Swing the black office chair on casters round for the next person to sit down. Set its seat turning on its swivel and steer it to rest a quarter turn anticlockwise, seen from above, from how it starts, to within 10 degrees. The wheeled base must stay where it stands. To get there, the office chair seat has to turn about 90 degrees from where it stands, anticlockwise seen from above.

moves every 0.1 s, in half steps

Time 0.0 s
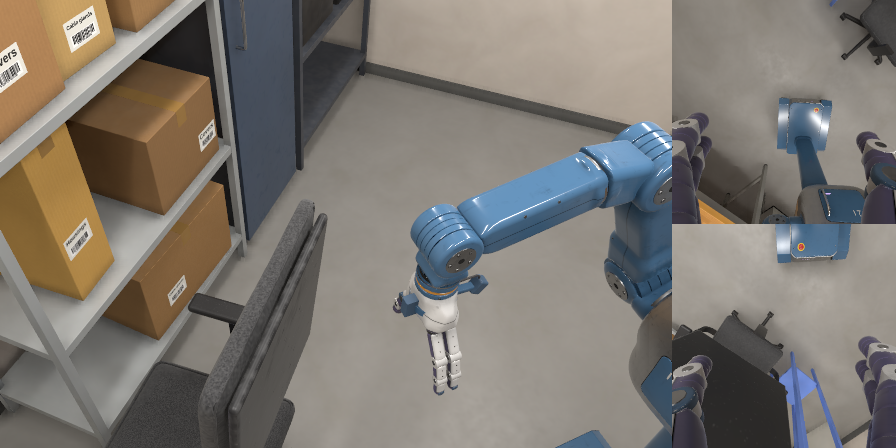C547 R538702378500600500541500409126t500425646i512574647m488574647e617638414 L583667275500600500460500592126t500575645i512426647m488426647e655642307

R505500503 L509504505
R504492502 L509496505e445536476
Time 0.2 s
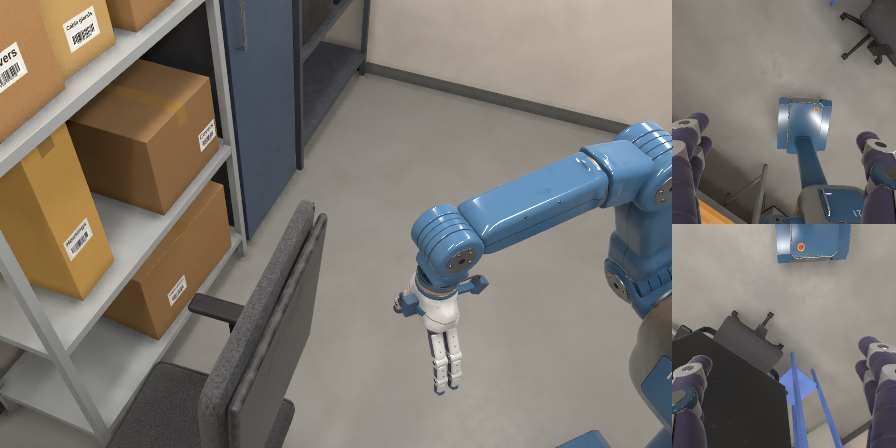C547 R538702379500600500540500409126t500425646i512574647m488574647e617638414 L583667275500600500460500592126t500575645i512426647m488426647e655642307

R504482502e454508480 L509486505e449522477
R504466502e455492478 L509470505e449506477
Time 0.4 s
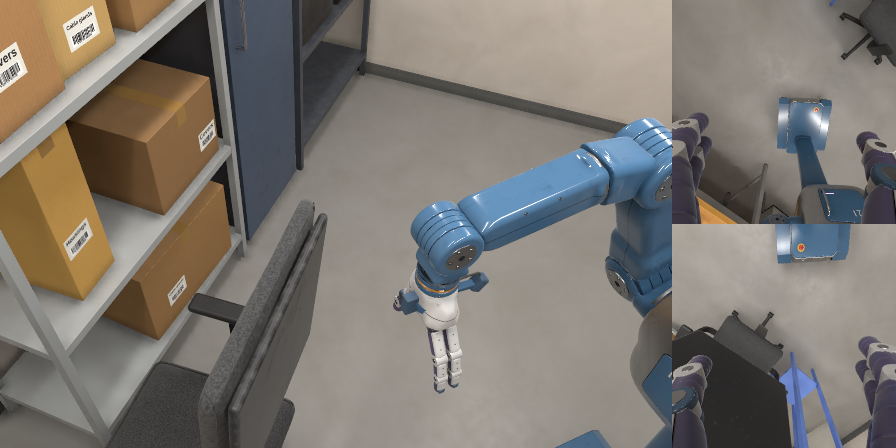C547 R538700379500600500540500409126t500425646i512574647m488574647e617636414 L583664275500600500460500592126t500575645i512426647m488426647e655641307

R506452501e455482478 L512458504e445498476
R508444502e455482478 L512450504e440502473
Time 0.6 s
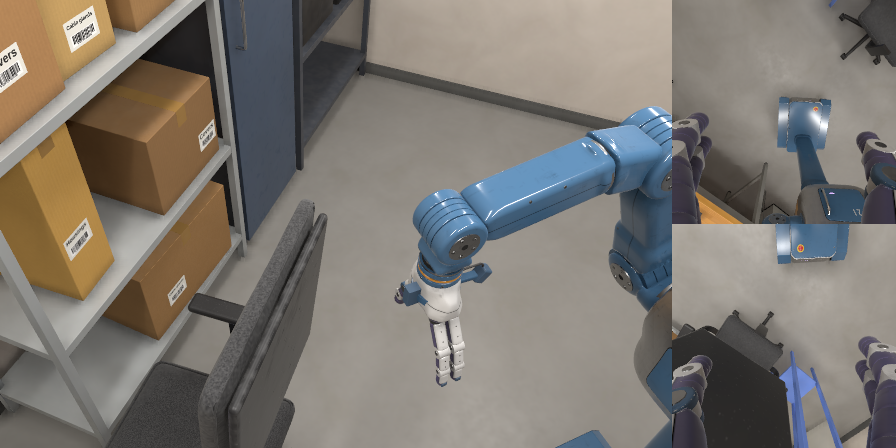C547 R538696378500600500540500409126t500425646i512574647m488574647e617631414 L583660275500600500460500592126t500575645i512426647m488426647e655636307

R505444503e454482480 L512450504e436506471
R504448502e452482479 L509456505e440502473
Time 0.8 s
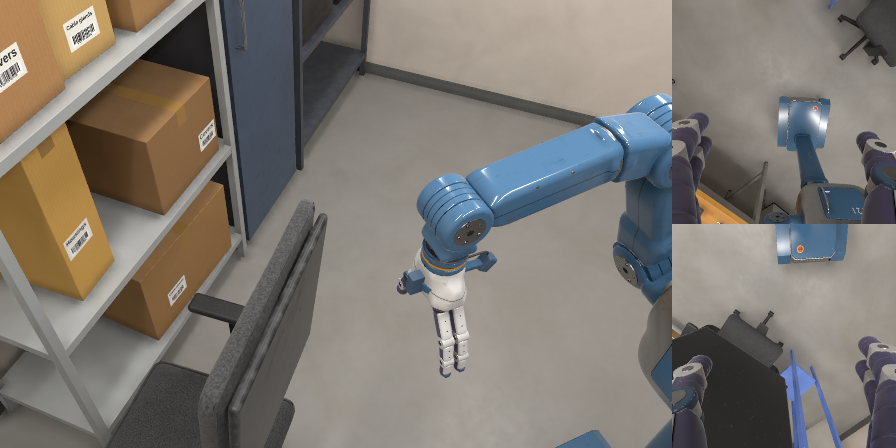C547 R538688379500600500541500409126t500425646i512574647m488574647e618626414 L583653275500600500460500592126t500575645i512426647m488426647e653632307

R504456502e452484479 L509464505e445498476
R504458502e452484479 L511464506e447498476
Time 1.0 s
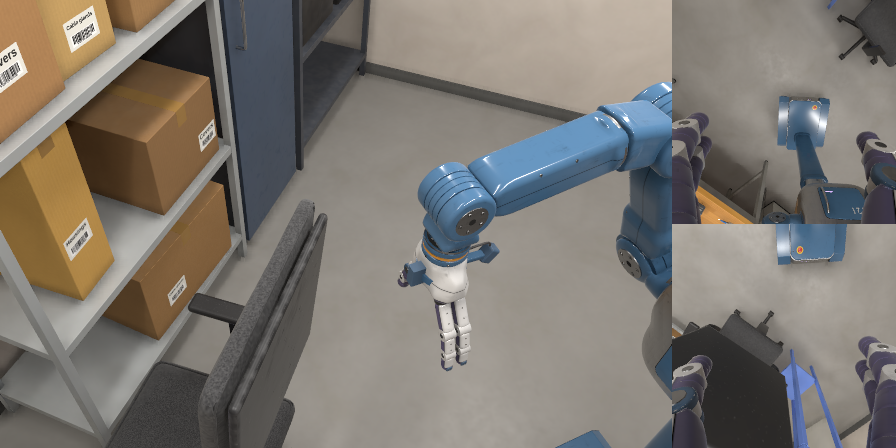C547 R538685379500600500541500409126t500425646i512574647m488574647e618622414 L583650275500600500460500592126t500575645i512426647m488426647e653627307

R505456503e452484479 L512462507e447498476
R505462503e450484478 L512468507e450496478
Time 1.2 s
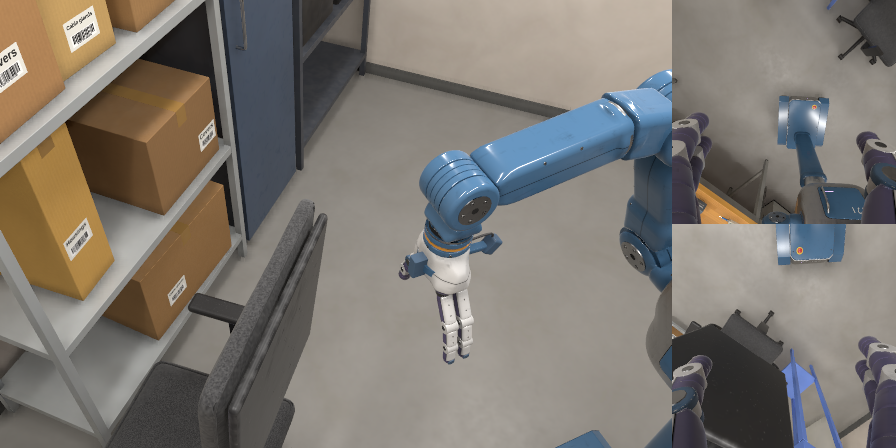C547 R538679379500600500541500409126t500425646i512574647m488574647e618617414 L583644275500600500460500592126t500575645i512426647m488426647e654622307

R505474503e450490478 L512480504e456496481
Le453518477
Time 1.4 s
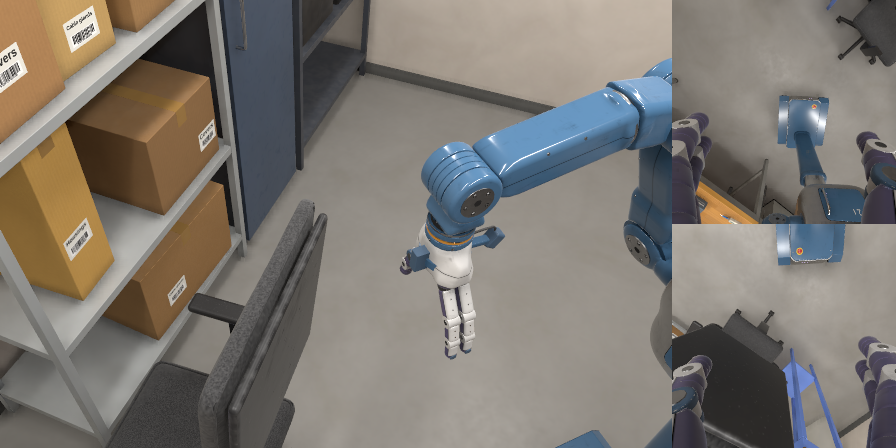C547 R538677379500600500541500409126t500425646i512574647m488574647e618613414 L583642275500600500460500592126t500575645i512426647m488426647e655617307

hold
L509508505500500500500
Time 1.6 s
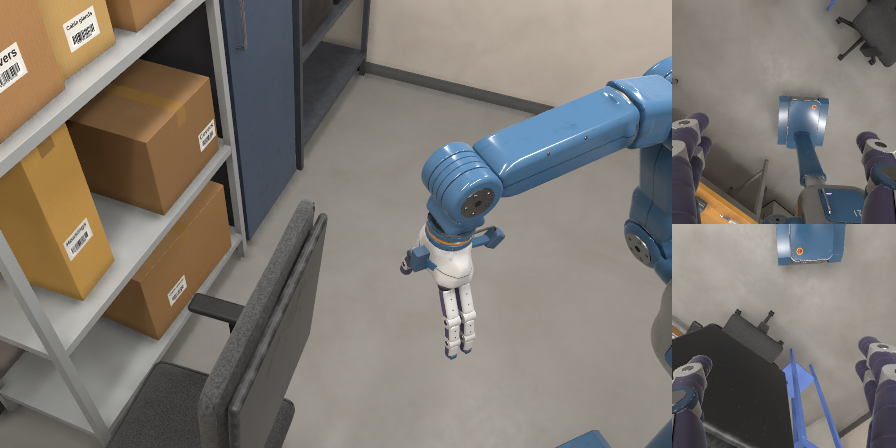C547 R538678379500600500541500409126t500425646i512574647m488574647e618612414 L583642275500600500460500592126t500575645i512426647m488426647e655616307

hold
hold
R506496501
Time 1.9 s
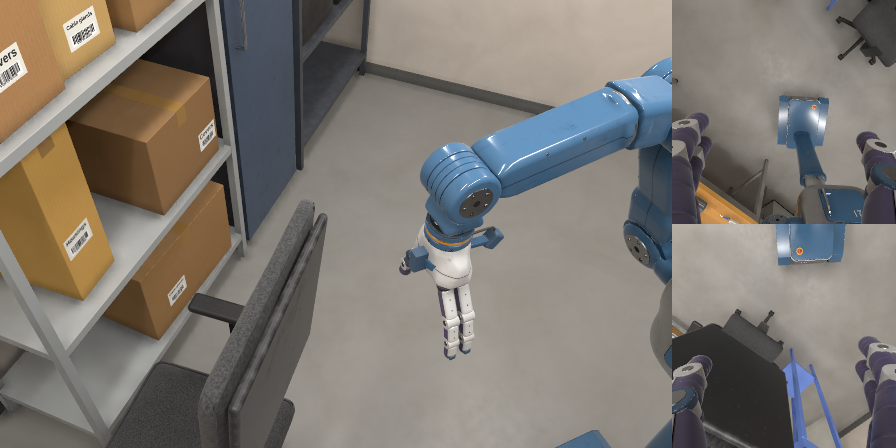C547 R538678379500600500540500409126t500425646i512574647m488574647e618612414 L583642275500600500460500592126t500575645i512426647m488426647e656616308

R504496500499502502500
R504496497497506501500
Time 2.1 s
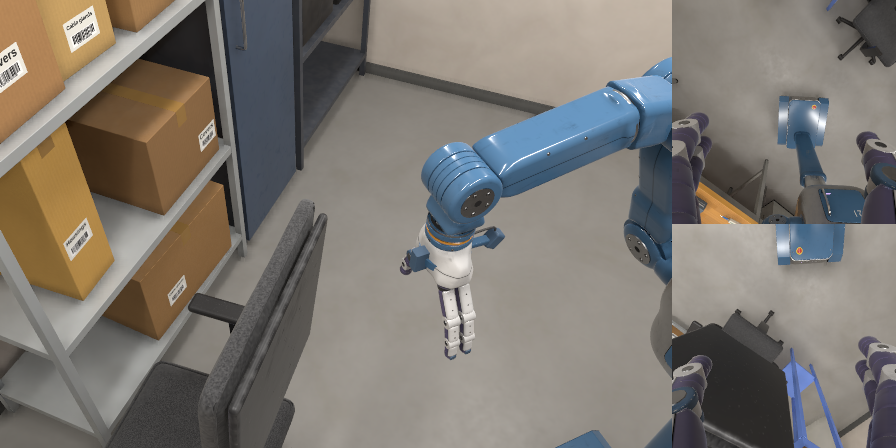C547 R538678378500600500540500408126t500425646i512574647m488574647e618612414 L583642275500600500460500592126t500575645i512426647m488426647e656616308

R502498496496508498500
R499500497496510498500
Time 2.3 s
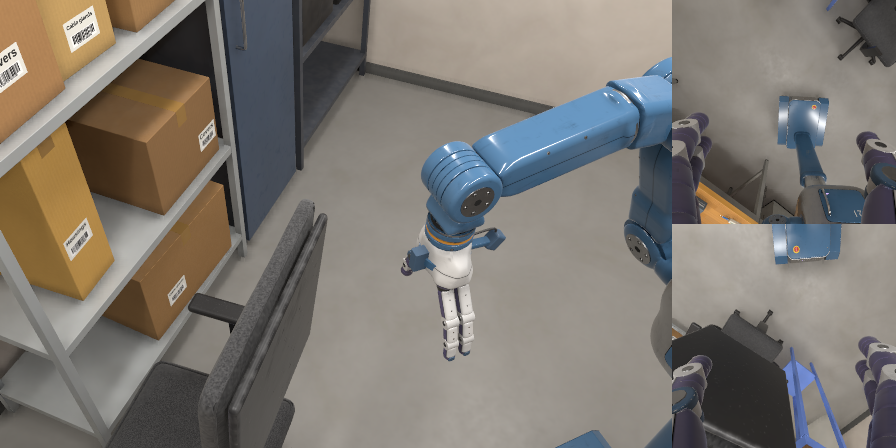C547 R538677378500600498537498407126t500425646i512574647m488574647e617612414 L583642275500600500460500592126t500575645i512426647m488426647e656616308

R497500496496510500500
R496500495494514499500
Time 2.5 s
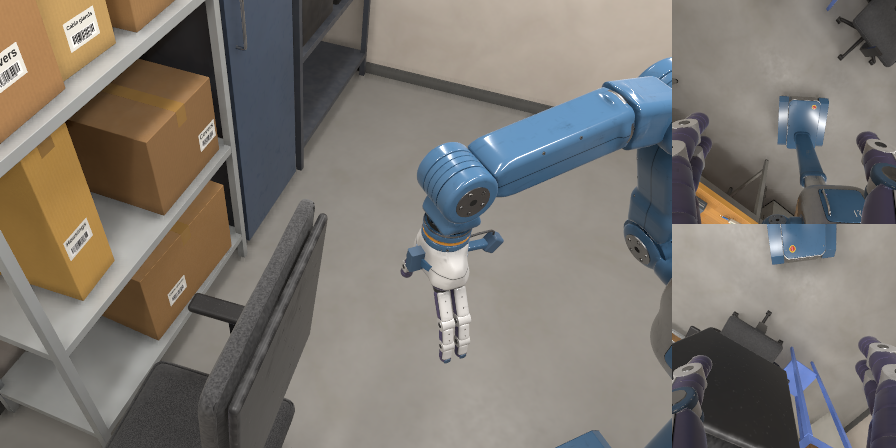C547 R537678377501600497533497406126t500425646i512574647m488574647e616613414 L583642275500600500460500592126t500575645i512426647m488426647e656616308

R494500494494516499500
R492500494491518500500
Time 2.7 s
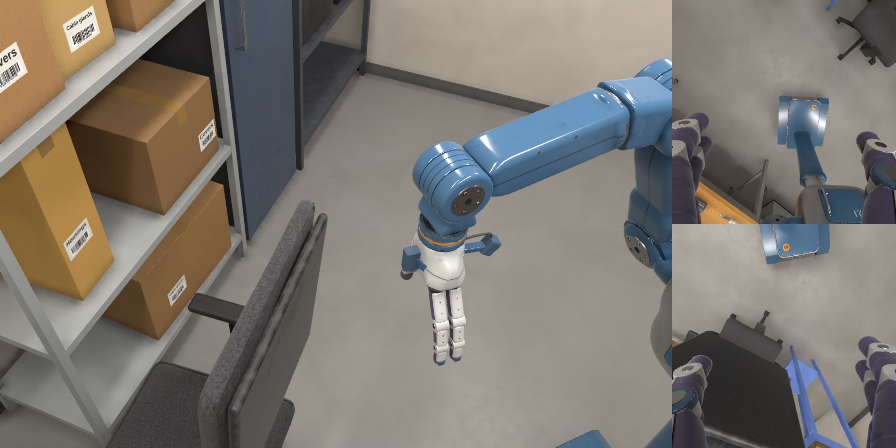C547 R536678376501600495528495404126t500425646i512574647m488574647e615613414 L583642275500600500460500592126t500575645i512426647m488426647e656616308

R490500493491520500500t500501500i500499500m500499500
R488500493491520500500
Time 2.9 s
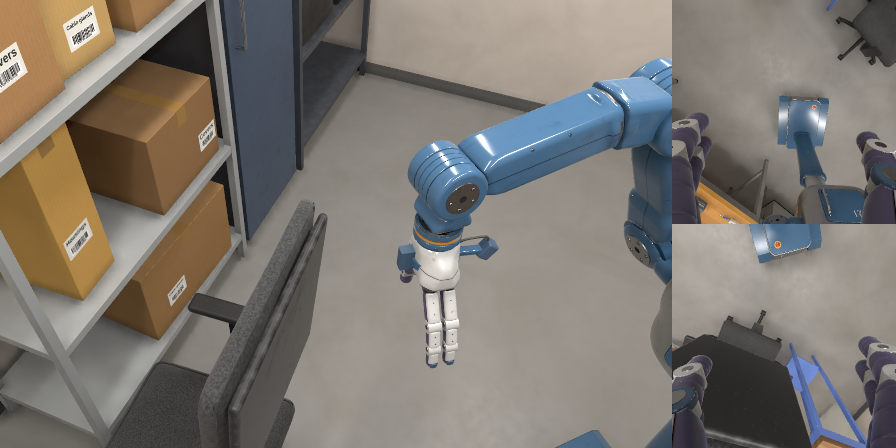C547 R534678375501600491520491402126t500425646i512573647m488573647e614614415 L583642275500600500460500592126t500575645i512426647m488426647e656616308

R486500493491522500500
R485500490489524499500
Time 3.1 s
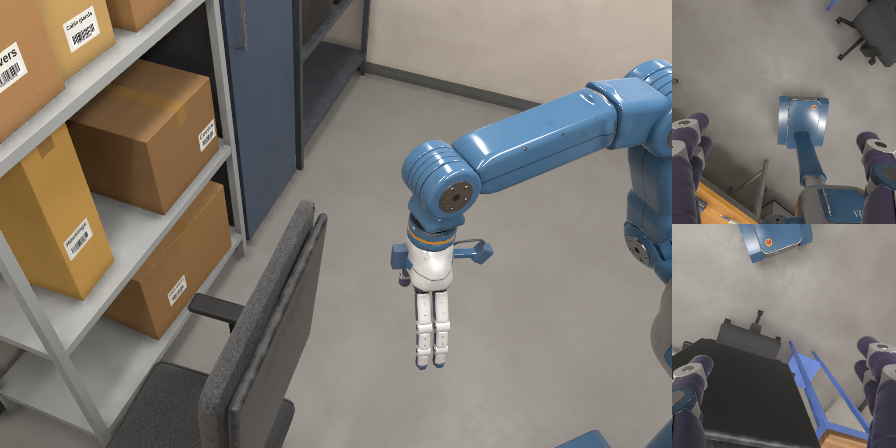C547 R532678374500599488512488401126t500426646i512573647m488573647e612614415 L583642275500600500460500592126t500575645i512426647m488426647e656616308

R485502490489526499500t500501500
R481500490489528499500
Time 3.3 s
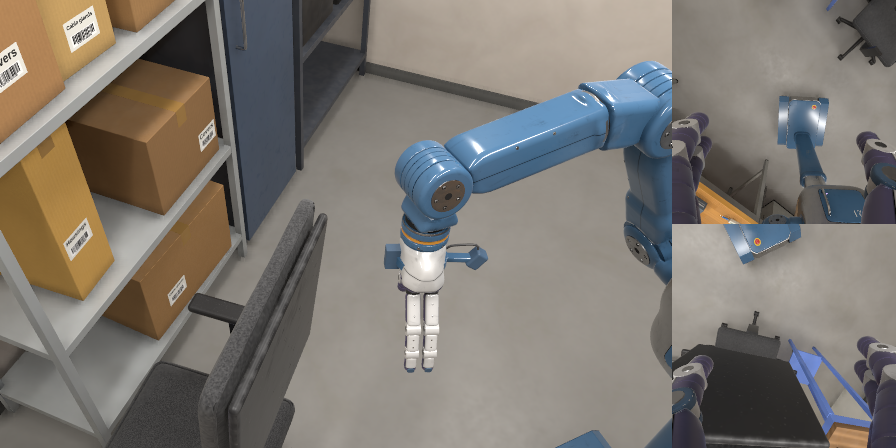C547 R530679372500599484503484401126t500426646i512573647m488573647e611615415 L583642275500600500460500592126t500575645i512426647m488426647e656616308

R477500488488528498500
R477502488488528498500i500499500m500499500
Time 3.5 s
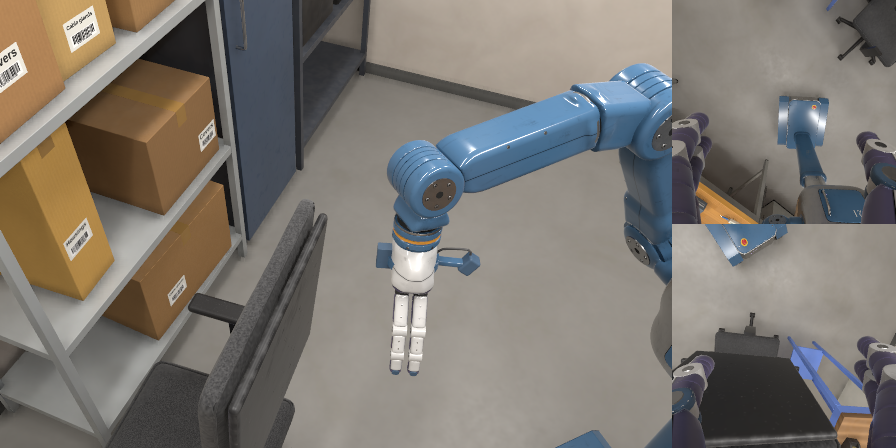C547 R528679371499598481494481402126t500427646i512573647m488573647e608616416 L583642275500600500460500592126t500575645i512426647m488426647e656616308

R476500490488528498500i500499500m500499500
R474500489487530500500t500504501i500497501m500497501
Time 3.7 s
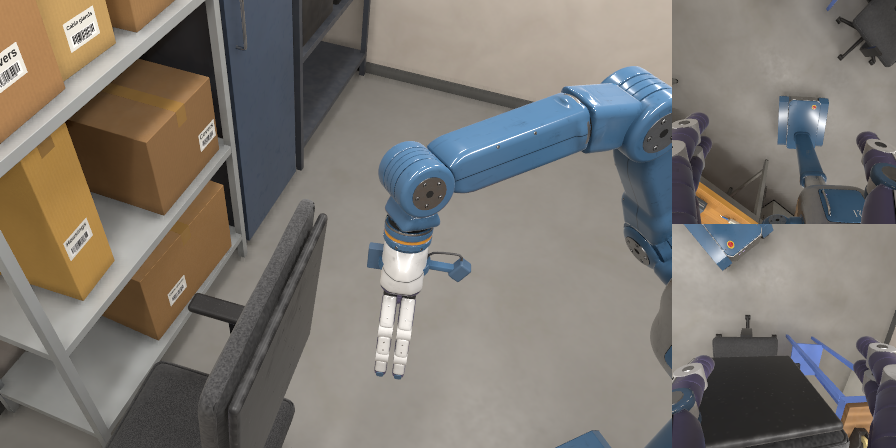C547 R524679369497597476482476405126t500427646i512572647m488572647e606618416 L583642275500600500460500592126t500575645i512426647m488426647e656616308

R472500490487532500500t500501500i500501500m500501500
R470502489487532500500t500503501i500498501m500498501
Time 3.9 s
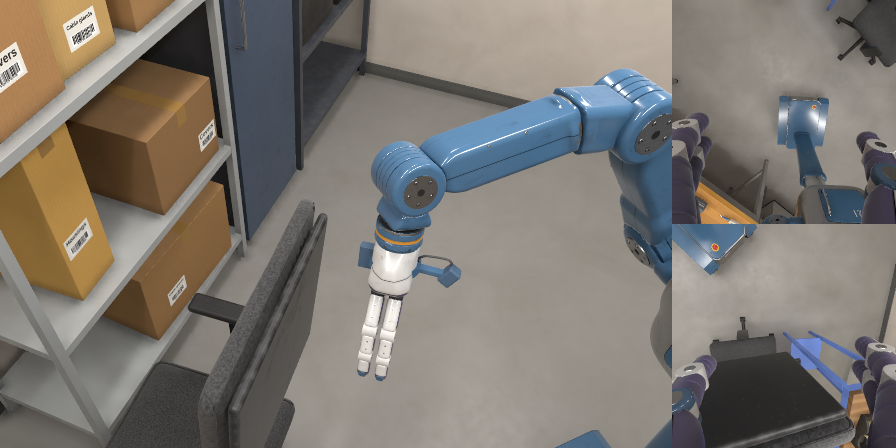C547 R520679367495596472470471409124t500429646i512571647m488571647e604619416 L583642275500600500460500592126t500575645i512426647m488426647e656616308

R467502489487532500500t500499499i500501499m500501499
R467502489485534499500t500502501i500498501m500498501
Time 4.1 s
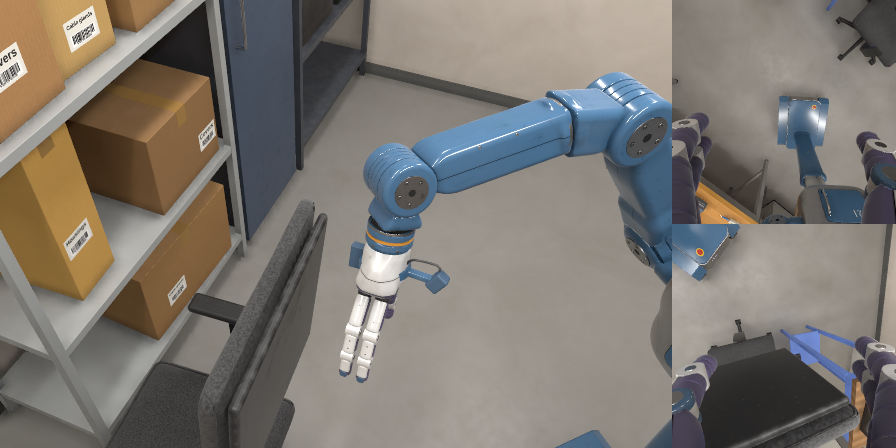C547 R516680366492594468460467415124t500430646i512571647m488571647e602620416 L583642275500600500460500592126t500575645i512426647m488426647e656616308

R468504492485534499500t500500499i500499499m500499499
R466506496487532500500t500503501i500498501m500498501
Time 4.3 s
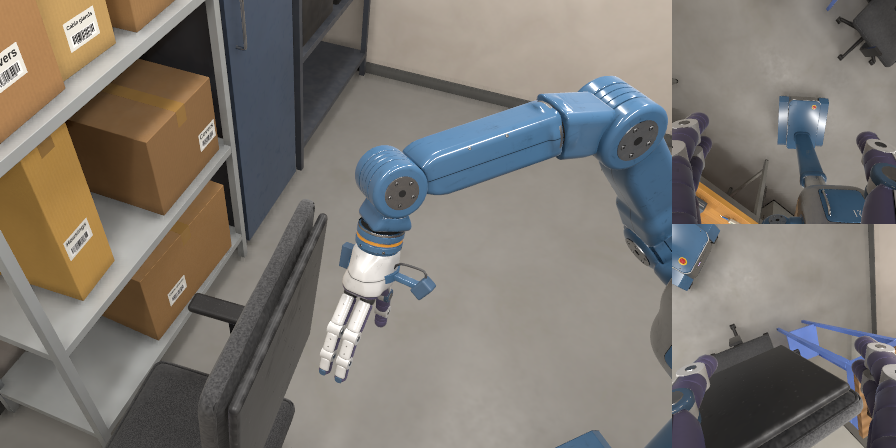C547 R511680365488593464449463423123t500430646i512570647m488570647e600621417 L583642275500600500460500592126t500575645i512426647m488426647e656616308

R465508497486532497500t500500499i500499499m500499499
R463508497486534497500t500503500i500499500m500499500
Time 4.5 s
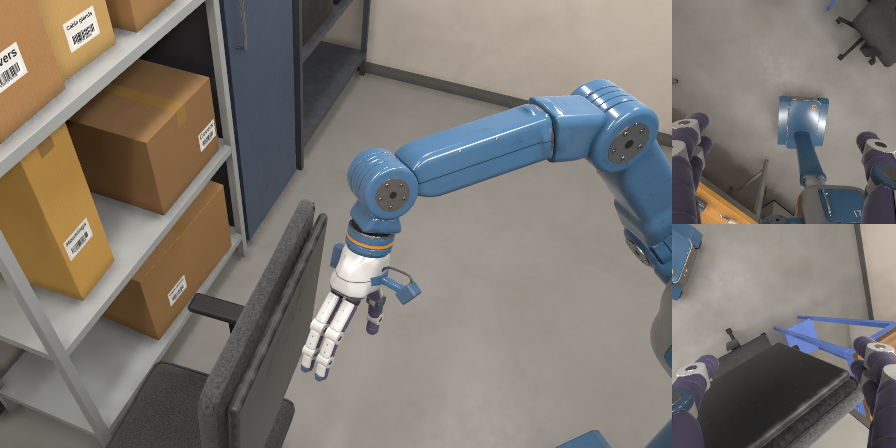C547 R507681364485591461439460431121t500431646i512569647m488569647e598623417 L583642275500600500460500592126t500575645i512426647m488426647e656616308

R462506496487534500500t500500499i500499499m500499499
R462506496487534500500t500503501i500498501m500498501
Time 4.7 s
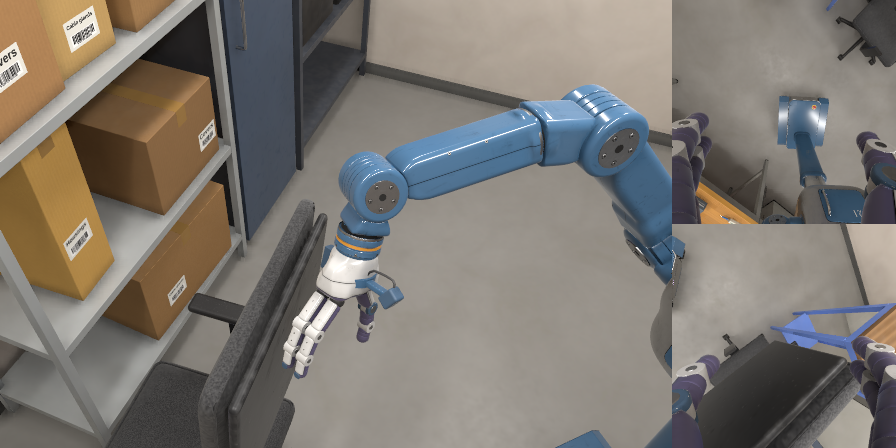C547 R502682363480589459431458441119t500432646i512568647m488568647e595625416 L583642275500600500460500592126t500575645i512426647m488426647e656616308

R464508499487532500500t500499500i500501500m500501500
R468510501487532500500t500503501i500498501m500498501
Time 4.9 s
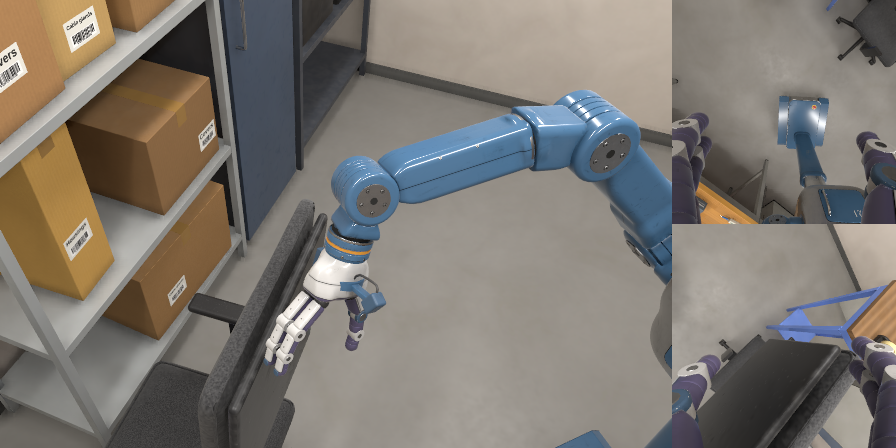C547 R497683362476587457424456452118t500433646i512568647m488568647e593627416 L583642275500600500460500592126t500575645i512426647m488426647e656616308

R470512502488532498500t500499499i500499499m500499499
R470512505488530498500t500503500i500498500m500498500
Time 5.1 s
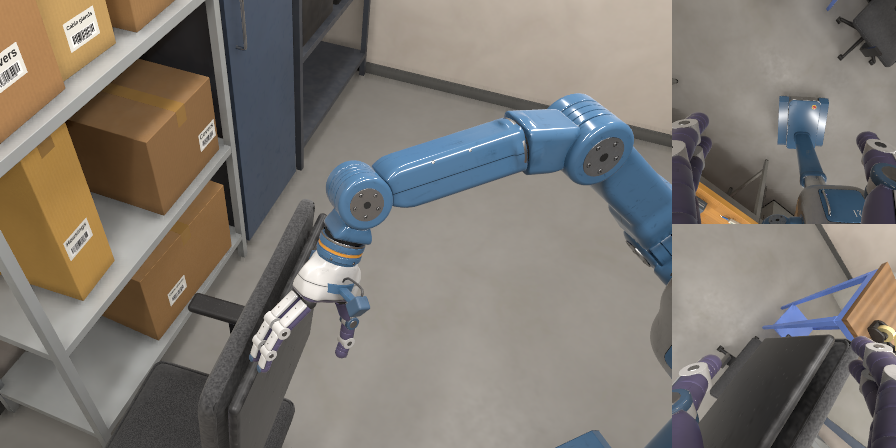C547 R494684362473586456420455461117t500434646i512567648m488567648e592629416 L583642275500600500460500592126t500575645i512426647m488426647e656616308

R472516506488530498500t500500499i500499499m500499499
R473518504489528499500t500503500i500498500m500498500
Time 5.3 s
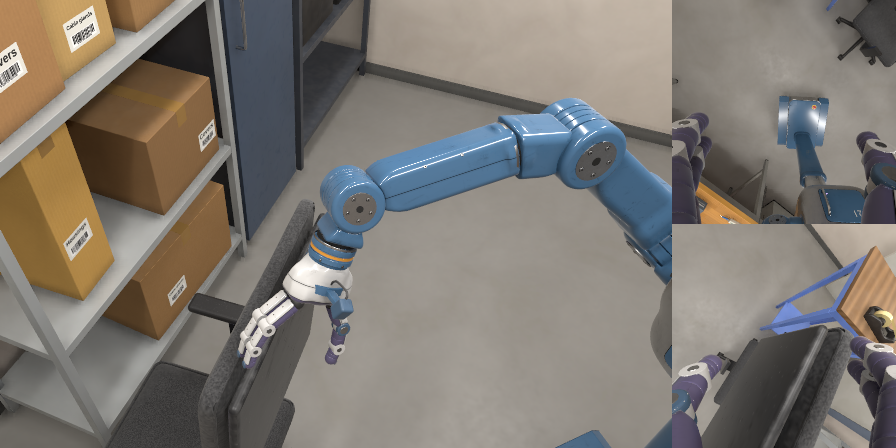C547 R490685362469584456415454472115t500434646i512566647m488566647e590630416 L583642275500600500460500592126t500575645i512426647m488426647e656616308

R475518505489528499500t500500499
R477520506489528499500t500503501i500498501m500498501
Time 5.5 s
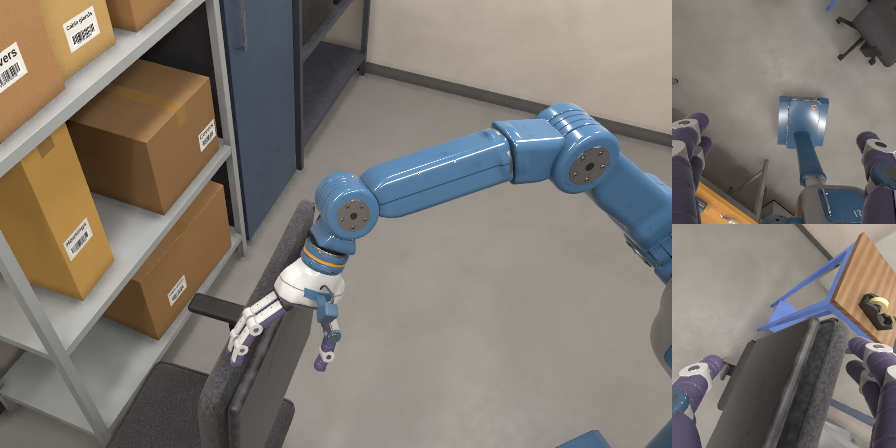C547 R485688362464582456412454486112t500436646i512565647m488565647e588632416 L583642275500600500460500592126t500575645i512426647m488426647e656616308

R479524505490526497500t500500499i500499500m500499500
R481526506492522498500t500502501i500498500m500498500
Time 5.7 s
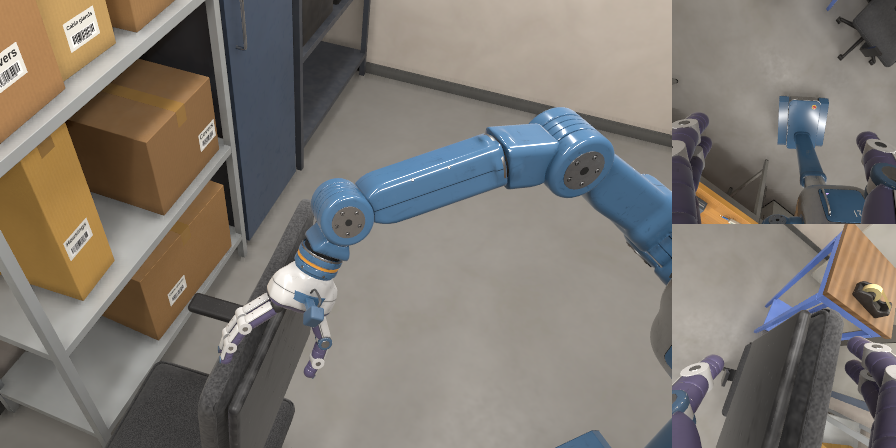C547 R481689362460581457411454497110t500437646i512564647m488564647e587634415 L583642275500600500460500592126t500575645i512426647m488426647e656616308

R484528505492522498500t500500499i500498499m500498499
R486530506493520496500t500504501i500498500m500498500
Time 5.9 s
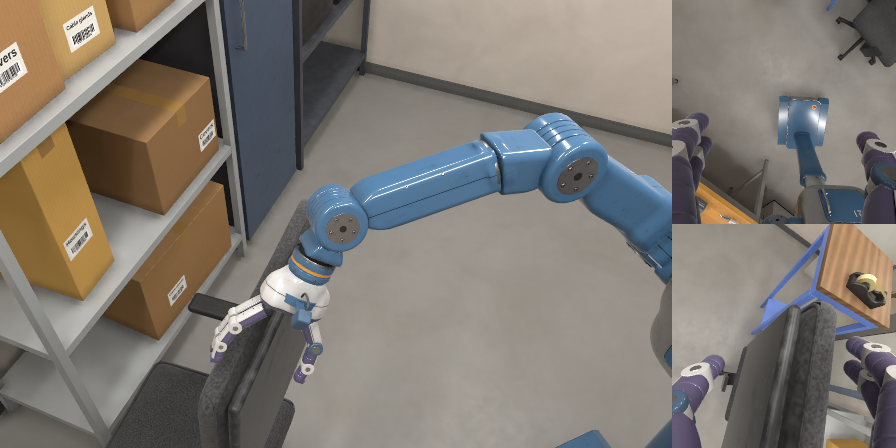C547 R479691363458580457411454503109t500437646i512563647m488563647e585635414 L583642275500600500460500592126t500575645i512426647m488426647e656616308

R490532506493518496500t500501499i500499499m500499499
R494534506495518497500t500503500i500498500m500498500
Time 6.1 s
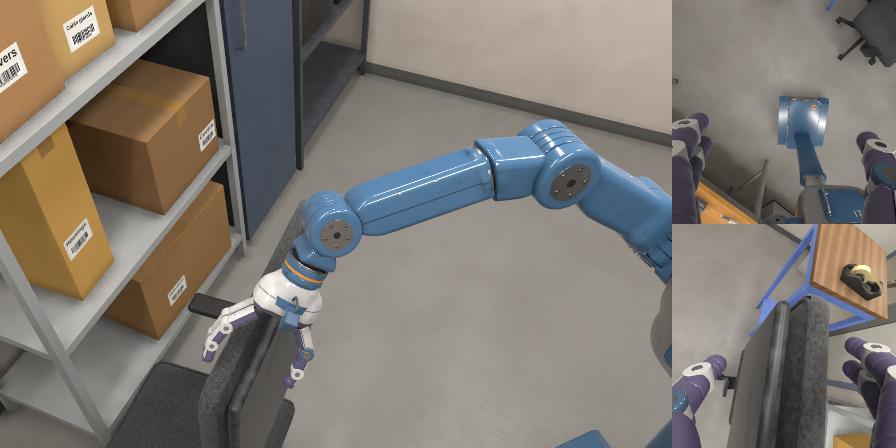C547 R475693363454578458411455513105t500439646i512561647m488561647e584638414 L583642275500600500460500592126t500575645i512426647m488426647e656616308

R501538507496516495500t500500499
R506536506496512495500t500503501i500497501m500497501
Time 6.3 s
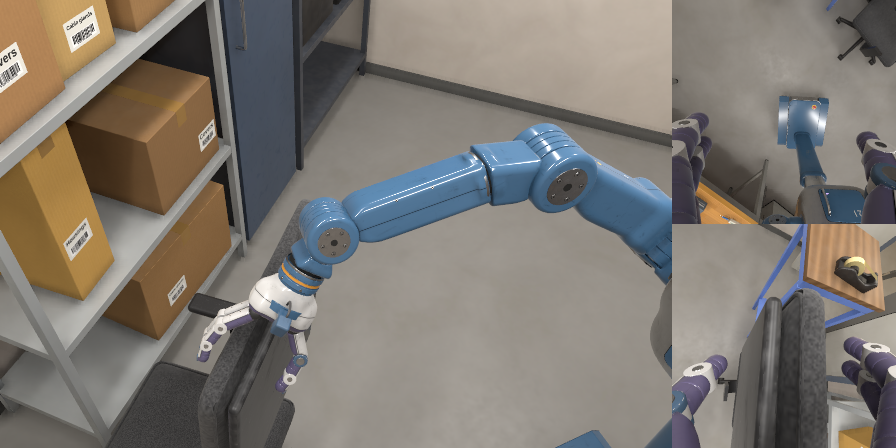C547 R473695363452578459412456519104t500440646i512560647m488561647e583639413 L583642275500600500460500592126t500575645i512426647m488426647e656616308

R508536506497510496500t500507501i500494501m500494501
R511536506498508495500t500501500i500499500m500499500
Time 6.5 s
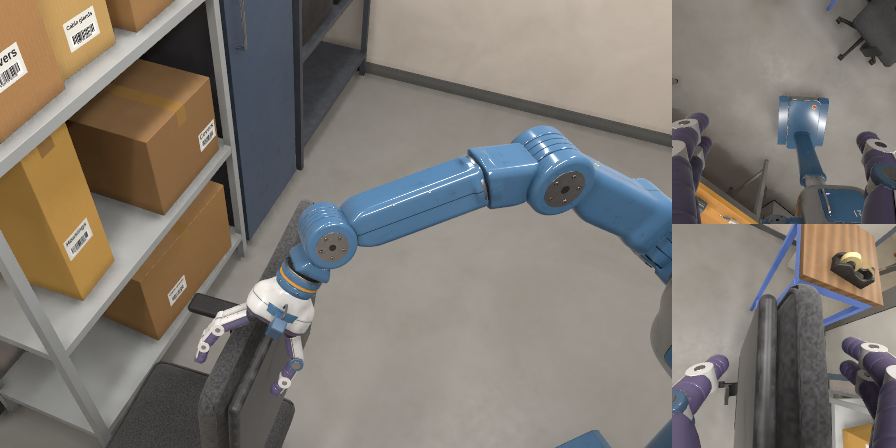C547 R471697363450577460413456523099t500442646i512558647m488558647e582640413 L583642275500600500460500592126t500575645i512426647m488426647e656616308

R512534504498506495500t500504500i500497500m500497500
R514534503t500498500i500501500m500501500
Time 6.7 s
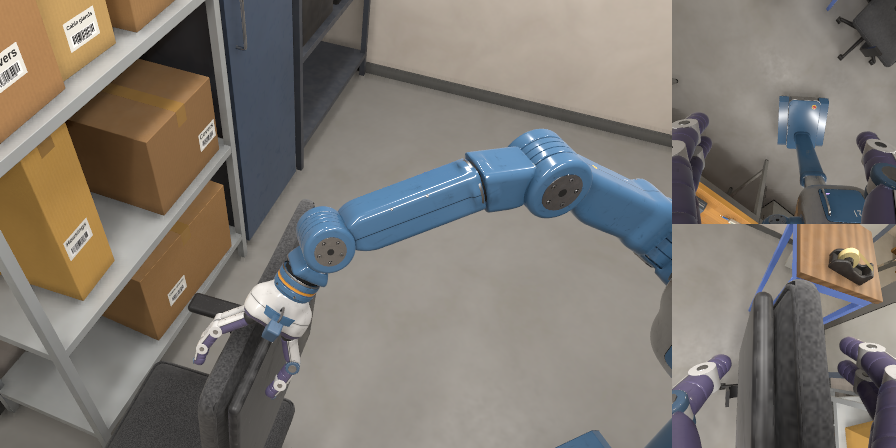C547 R470698363449576460414456526097t500443646i512557647m488557647e582641413 L583642275500600500460500592126t500575645i512426647m488426647e656616308

R518534505t500504500i500496500m500496500
R520530506t500500499i500500499m500500499
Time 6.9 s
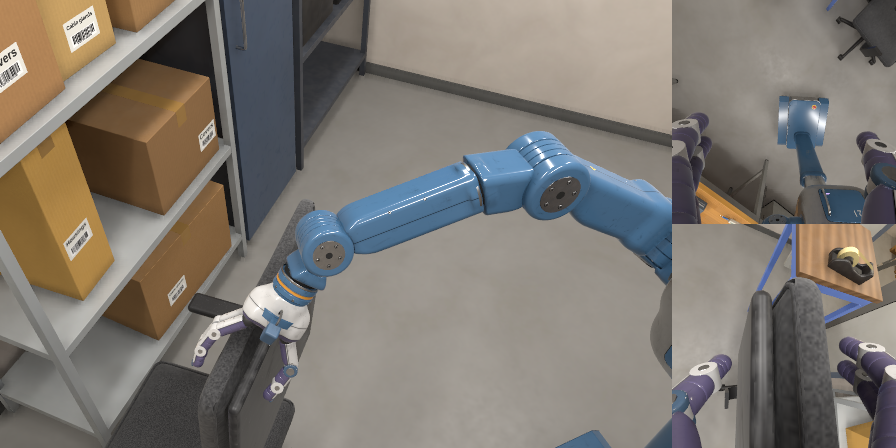C547 R470699363449576460414456526096t500443646i512557647m488557647e581641412 L583642275500600500460500592126t500575645i512426647m488426647e656616308

R522528505t500506500i500496500m500496500
R522526505t500498499i500501499m500501499
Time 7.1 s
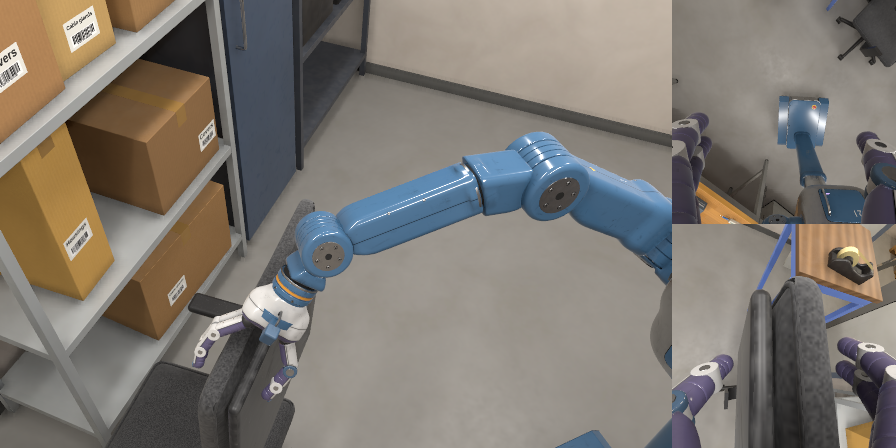C547 R470700363449576460414456526092t500446646i512555647m488555647e581642412 L583642275500600500460500592126t500575645i512426647m488426647e656616308

Rt500497500
hold
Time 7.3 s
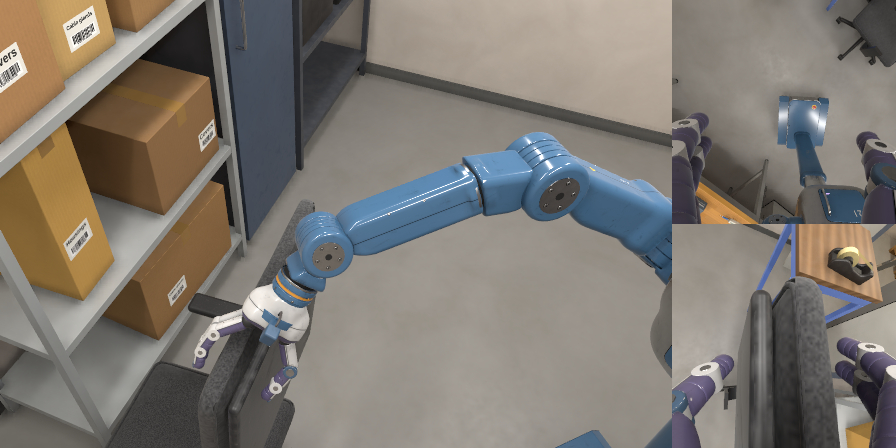C547 R470700362449576460414456526094t500444646i512555646m488555646e581642412 L583642275500600500460500592126t500575645i512426647m488426647e656616308

Ri500501500m500501500
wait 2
R524524506
R526522507
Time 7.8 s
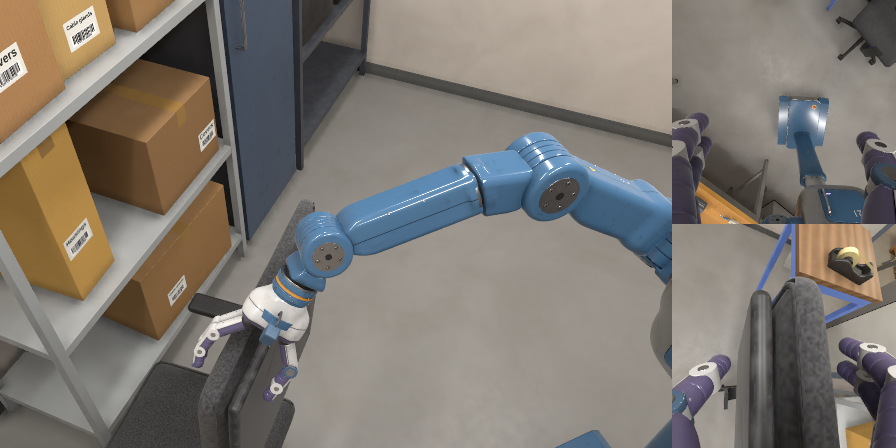C547 R470700362449576460414456526096t500443646i512556646m488556646e581642412 L583642275500600500460500592126t500575645i512426647m488426647e656616308

hold
R523524508
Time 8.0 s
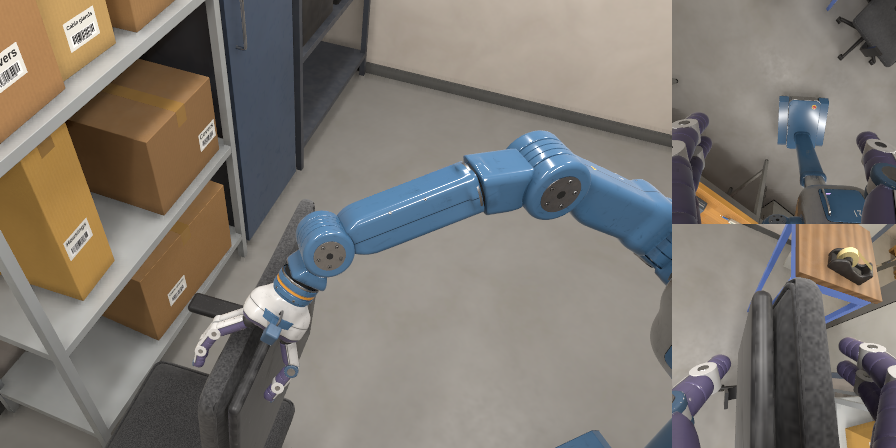C547 R470700363449576460414456526096t500443646i512556646m488556646e582641412 L583642275500600500460500592126t500575645i512426647m488426647e656616308

hold
hold
R523528503t500503500i500498500m500498500
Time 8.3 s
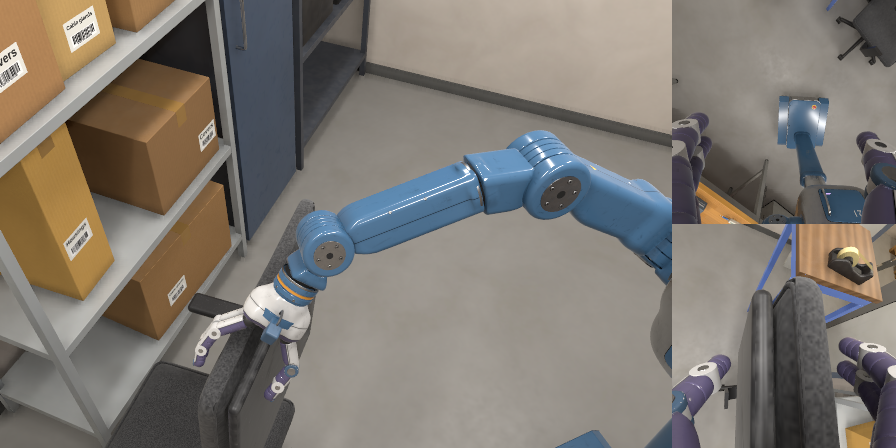C547 R470700363449576460414456526096t500443646i512556646m488556646e582641413 L583642275500600500460500592126t500575645i512426647m488426647e656616308

R524530501t500507501i500495501m500495501
R524528501t500505500i500495500m500495500
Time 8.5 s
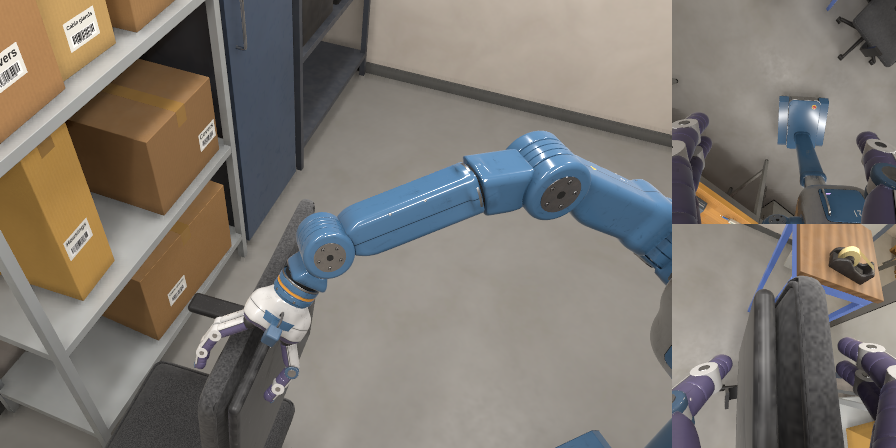C547 R470700362449576460414456526092t500445646i512555647m488555647e582641412 L583642275500600500460500592126t500575645i512426647m488426647e656616308

R523526503i500496500m500499500
R522526505i500501500m500501500
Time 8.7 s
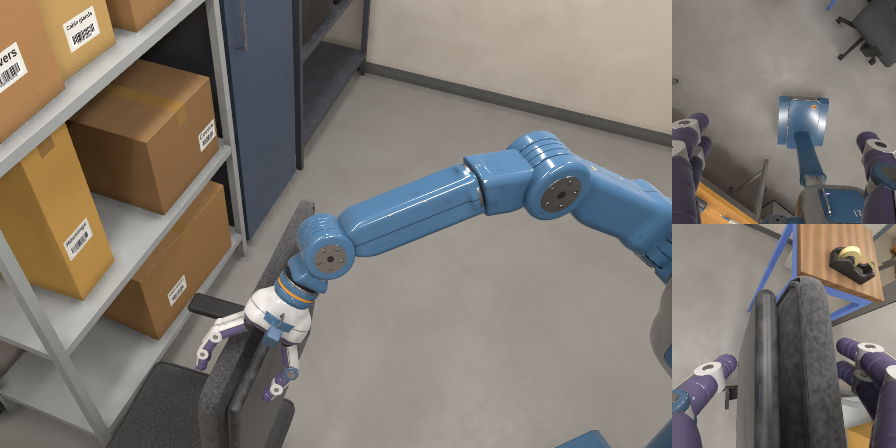C547 R470701362449576460414456526089t500448646i512554647m488554647e582641412 L583642275500600500460500592126t500575645i512426647m488426647e656616308

Rt500498500i500498500m500498500
Rt500502501i500495501m500494501
Rt500506501i500491501m500490501
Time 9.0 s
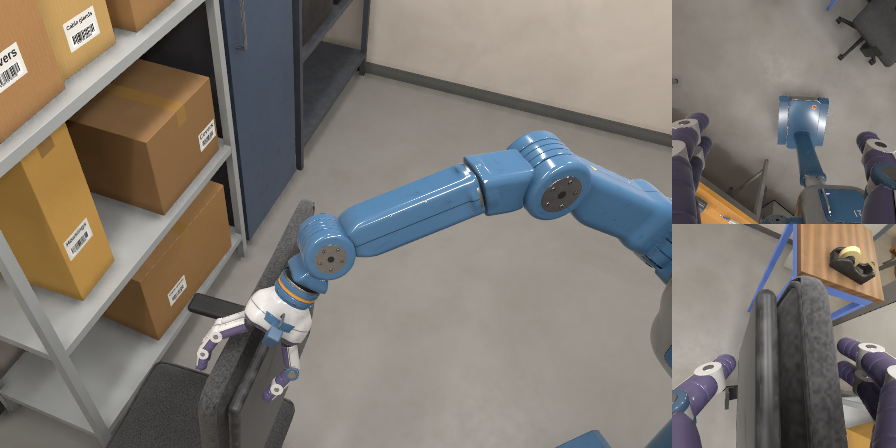C547 R470701362449576460414456526090t500448646i512555646m488554646e582641412 L583642275500600500460500592126t500575645i512426647m488426647e656616308

Rt500509500i500490501m500490501
Rt500508499i500489500m500490500
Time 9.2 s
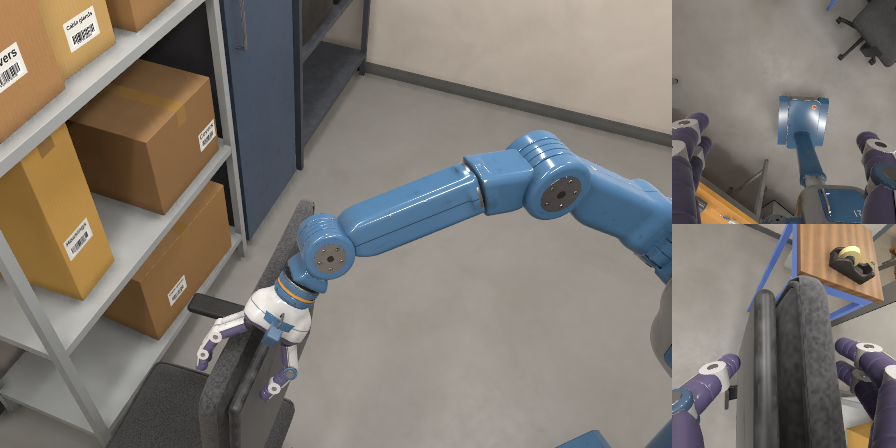C547 R470701362449576460414456526084t500451647i512553647m488552647e582641412 L583642275500600500460500592126t500575645i512426647m488426647e656616308

Rt500506499i500490500m500491500
Rt500504499i500490500m500491500
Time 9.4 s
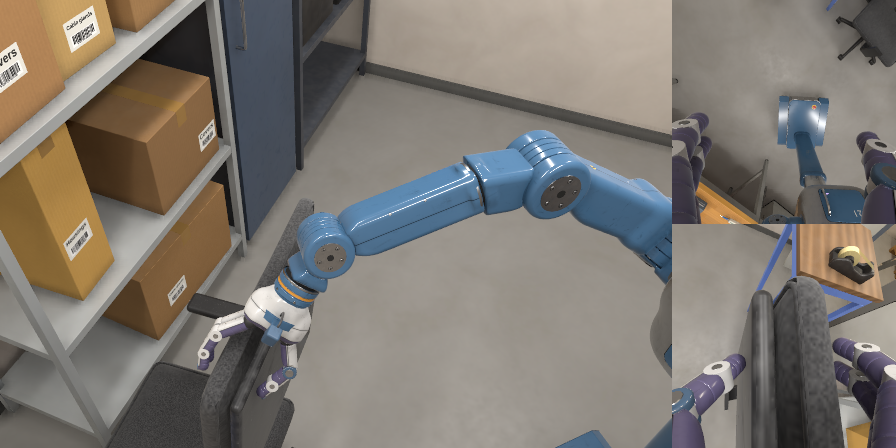C547 R470701363449576460414456526075t500457646i512551647m488548646e582641412 L583642276500600500460500592126t500575645i512426647m488426647e656616308

Rt500504500i500489500m500491500
Rt500504500i500489500
hold
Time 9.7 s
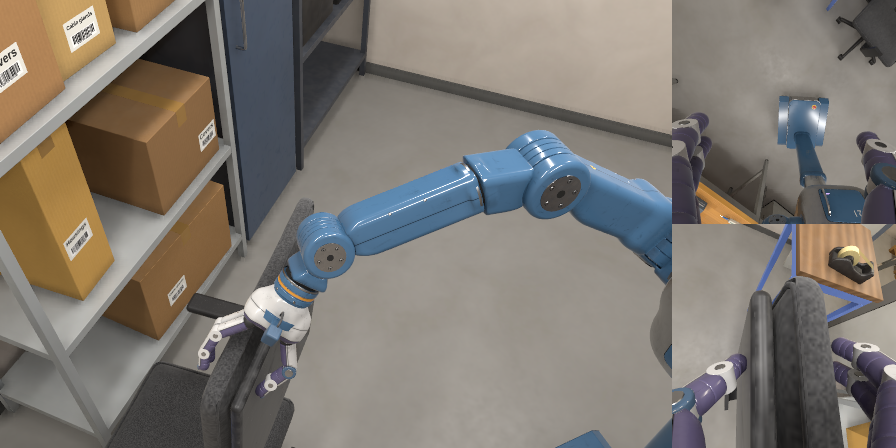C547 R470701363449576460414456526072t500459646i512550646m488546646e582641412 L583642276500600500460500592126t500575645i512426647m488426647e656616308

R524526501503500495500i500489500
hold
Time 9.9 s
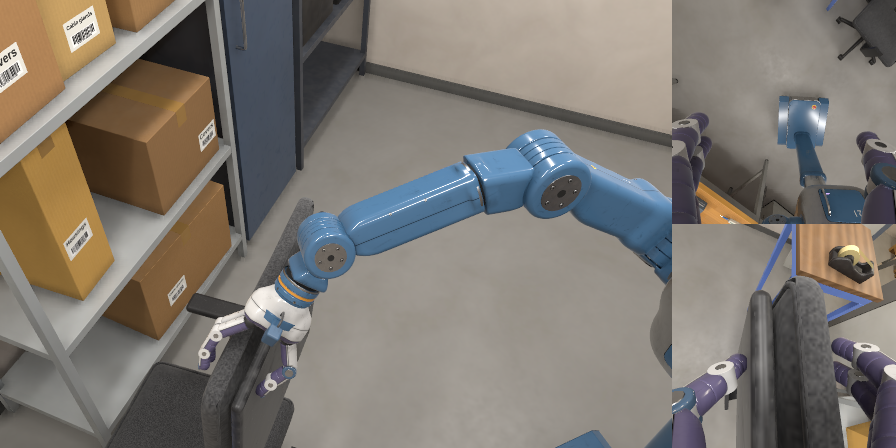C547 R470701363449576460414456526072t500459646i512550646m488547646e582641412 L583642276500600500460500592126t500575645i512426647m488426647e656616308

R523526499
hold
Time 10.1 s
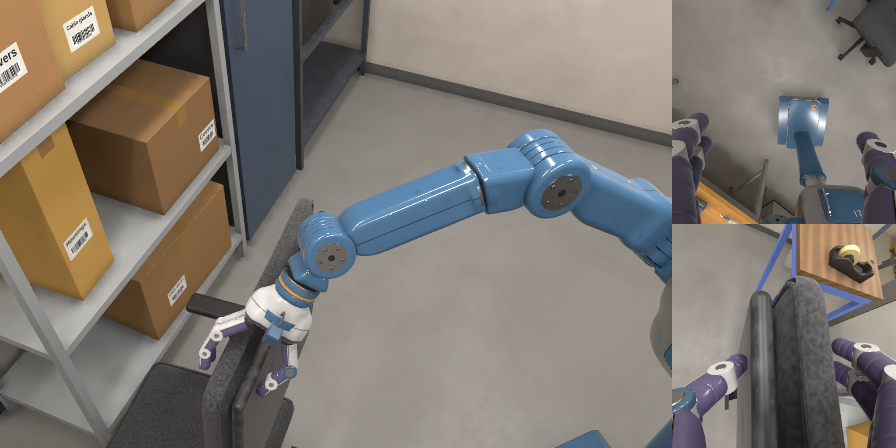C547 R470701363449576460414456526072t500459646i512550646m488547646e582641412 L583642276500600500460500592126t500575645i512426647m488426647e656616308

hold
Rm500491501
R522526500
R522526500502500492500
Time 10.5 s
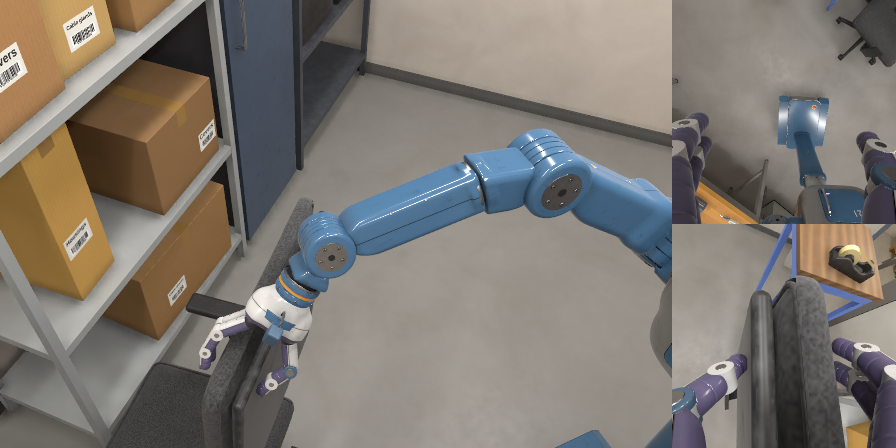C547 R471701363449576460414456526072t500459646i512550646m488547646e582641412 L583642276500600500460500592126t500575645i512426647m488426647e656616308

R522526500502498492500
R526526502
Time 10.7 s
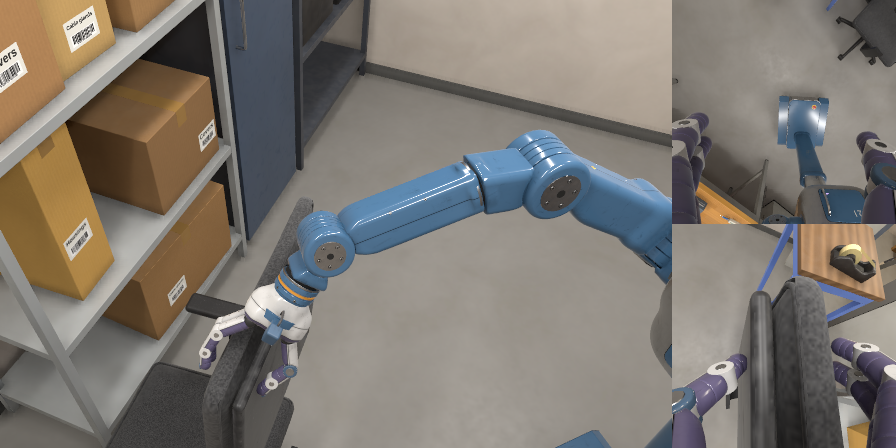C547 R471700363450577460414457526072t500459646i512550646m488546646e582641412 L583642276500600500460500592126t500575645i512426647m488426647e656616308

R528526506504496493500m500492500
R529524509506496492500
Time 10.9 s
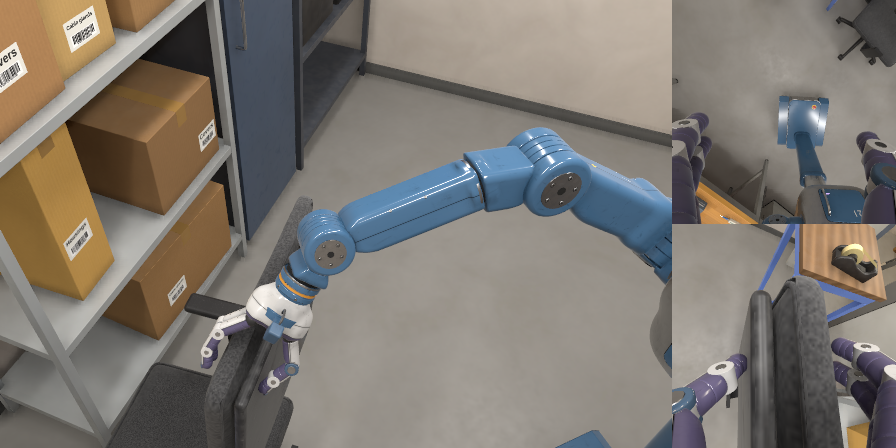C547 R471701364451577460413457524072t500459646i512550646m488546646e582640413 L583642276500600500460500592126t500575645i512426647m488426647e656616308

R532524512506496492500
R535522516505494491500
